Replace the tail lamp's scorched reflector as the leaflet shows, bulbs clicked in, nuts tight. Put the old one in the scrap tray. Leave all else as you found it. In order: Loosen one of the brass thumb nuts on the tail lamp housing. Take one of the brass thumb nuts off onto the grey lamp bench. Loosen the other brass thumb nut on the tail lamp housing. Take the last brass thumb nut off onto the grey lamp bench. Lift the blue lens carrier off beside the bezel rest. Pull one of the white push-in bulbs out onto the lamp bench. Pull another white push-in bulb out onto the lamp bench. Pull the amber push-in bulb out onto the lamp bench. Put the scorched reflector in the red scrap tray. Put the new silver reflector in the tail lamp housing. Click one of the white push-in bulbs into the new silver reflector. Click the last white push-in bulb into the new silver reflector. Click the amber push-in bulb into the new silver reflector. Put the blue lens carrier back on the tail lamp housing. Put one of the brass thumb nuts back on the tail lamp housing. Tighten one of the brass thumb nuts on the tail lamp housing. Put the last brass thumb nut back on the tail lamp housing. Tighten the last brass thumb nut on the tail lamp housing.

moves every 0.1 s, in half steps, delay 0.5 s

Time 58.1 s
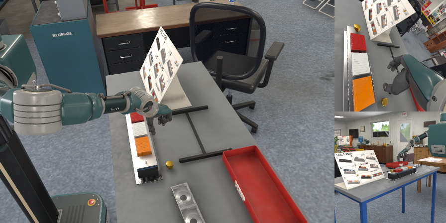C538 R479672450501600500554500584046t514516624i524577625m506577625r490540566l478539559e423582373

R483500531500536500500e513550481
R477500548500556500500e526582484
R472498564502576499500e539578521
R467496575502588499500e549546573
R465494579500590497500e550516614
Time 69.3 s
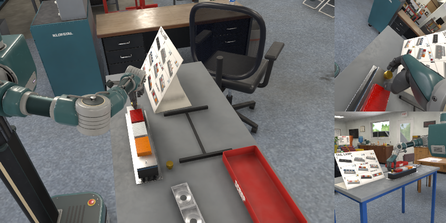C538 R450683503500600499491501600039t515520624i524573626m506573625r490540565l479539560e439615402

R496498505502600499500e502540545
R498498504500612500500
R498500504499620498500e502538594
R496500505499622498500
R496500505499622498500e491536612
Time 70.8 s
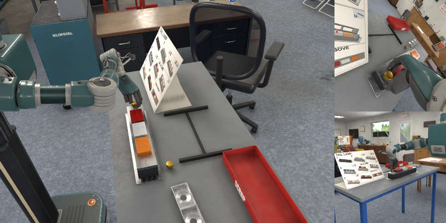C538 R450684505500600501553500415039t515520624i524573626m506573625r490540566l479539560e435622447

Rt500510501i500489500m500490501
Rt500503500i500498500m500499500
Rt501515496i499493498m500493497r500500498l500501498
Rt502524492i498488496m499489495r500500497l500500497
Rt503534486i498481494m499482493l501500497
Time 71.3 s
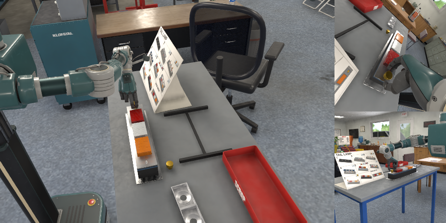C538 R450683504500600500520500402039t515520624i524573626m506573625r490540566l479539560e434619451

Rt503531487r500500497l501500497
Rr500500497
Rt502524491i497486496m500489496l500500498
Rt502521493i497488497m500490497r500500497l500500498
R499500498500478500500l500500498
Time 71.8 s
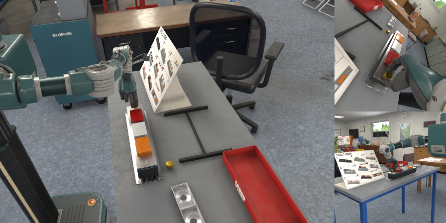C538 R450683505500600500520500402020t515530623i523566625m506565624r490540564l479539558e434619451

R497500500500436500500i498487496r500501497l500501498e511502470
R497500500500398500500e517514444
R497500500500382500500t502523491i499486495m500489495l500501498e520518427
R499500498500378500500t502526490i498485495m500488495r499501499e518524414
R499500498500378500500t503529488i498484494m499486494l500501499e517514402
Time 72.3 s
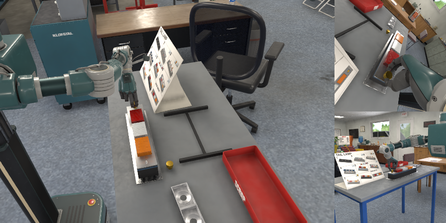C538 R450683505500600500524500403020t516530624i523566626m506565625r491540559l479539554e434619450

R499500498500380500500t504531487i497483494r499501499
R500500500499380498500r500501499
R500500500499380498500
R500500500500378500500e501462397
R500500500500382500500
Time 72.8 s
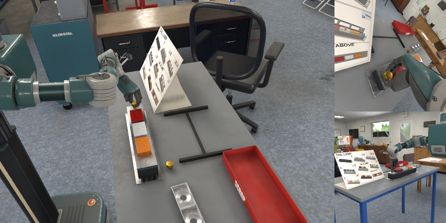C538 R449683504499600500593501465019t515530624i524565625m506565625r490541557l478541551e438623432

R499502498500392500500e494458433
R499502498498400501500
R500502500500414503500
R500502500500428503500
R500502500501438502500
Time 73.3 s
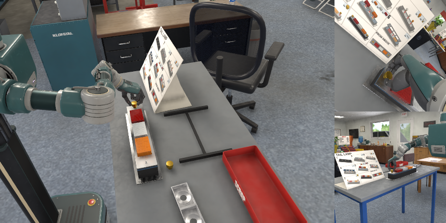C538 R449683504500600499584500555019t516530624i524565625m505564624r490542556l478541551e440615408

R498502501500440500500t502530487r500501499
R498502501498436501500e499558498
R500502503498430501500e495600503
R498502501500426503500e493608517
R500502500498414501500
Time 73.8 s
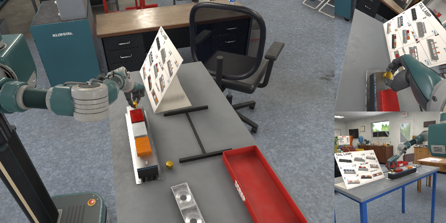C538 R450683504500600500518500598019t516531624i524565625m505564624r490542556l478541551e440605403

R498502501498398501500
R498502501498384501500
R498502501498380501500
R498502501498378501500
R497502502499378498500e488482636
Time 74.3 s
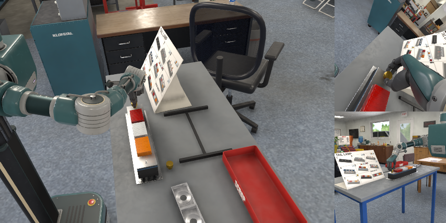C538 R450683504500600500466500594019t515531624i524565625m505564624r490543556l478541551e439623407

R497502502499378498500
R497500502496378498500
R497500502496378498500e471476601
R496500501496378498500
R496500501499406498500
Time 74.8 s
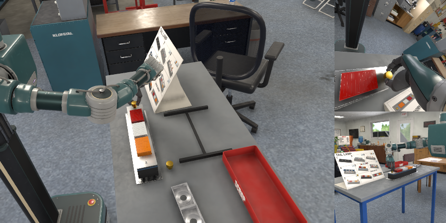C538 R450683504499600501403499523019t515531624i524565625m505564624r490543556l478541551e438625434

R497500500497452500500
R497500500499486498500
hold
hold
Rt500522492i498487496m501491496
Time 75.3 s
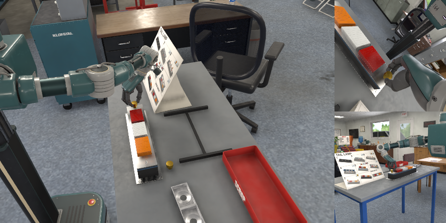C538 R450683505499600501431500428019t515531624i524565625m505564624r490543556l478541551e432619454

R497498500499508498500t500507498i499496499m500497499
R497500500499546498500t500499500i500501500m500501500
R497500500500590500500t500499500i500501500e510514469
R498500497502616499500t500499500i500502500m500502500
R499500496502620499500t500498500i500502500m500503500
